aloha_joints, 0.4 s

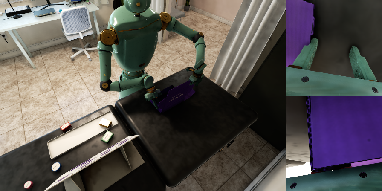R joints 46 28 -65 110 28 -96 97, 543 -107 694, 69 -1 -73, 1 100 -1, 9. L joints 74 47 -79 93 96 -94 74, 529 271 682, 0 1 -100, 1 100 1, 59. Torso joints 198. Base. Camera 1068 -556 1578, -57 35 -74, 54 84 -2
[1.286, 0.823, -1.383, 1.616, 1.683, -1.646, 1.283, 0.54, 0.796, 0.482, -1.137, 1.915, 0.491, -1.676, 1.701, 0.09, 0.198, 0.000, 0.000, 0.000]

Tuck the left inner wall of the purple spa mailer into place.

[1.355, 0.807, -1.391, 1.682, 1.761, -1.734, 1.392, 0.55, 0.793, 0.482, -1.151, 1.898, 0.459, -1.644, 1.704, 0.08, 0.198, 0.000, 0.000, 0.000]
